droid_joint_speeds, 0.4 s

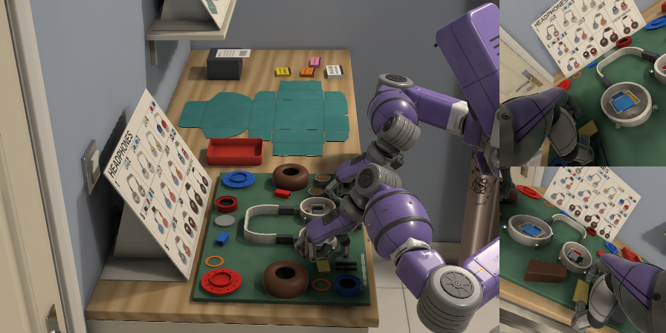R joints 125 44 -82 137 62 -101 95, 440 -97 16, 0 0 -100, 99 -12 0, 22, tips 17 21 106, 17 73 107, 6 44 66, -10 41 59. L joints 114 51 -68 124 59 -96 72, 508 155 32, 0 0 -100, -100 -9 0, 20, tips 16 -23 107, 17 -71 108, 6 -43 74, -10 -40 66. Torso joints 355. Base. Camera 537 1467 988, 8 -87 -48, -100 -8 -3

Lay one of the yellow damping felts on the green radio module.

[0.01, 0.00, 0.02, -0.01, 0.02, -0.01, -0.01, 0.92, 0.000, 0.000, 0.000, 0.000, 0.000, 0.000, 0.000, 0.003, -0.004, 0.000, 0.004, -0.003, 0.00, 0.00, 0.00, 0.00, 0.00, 0.00, 0.00, 0.80, 0.000, 0.000, 0.000, 0.000, 0.000, 0.000, 0.000, 0.000, 0.000, 0.000, 0.000, 0.000, 0.000, 0.000, 0.000, 0.000]
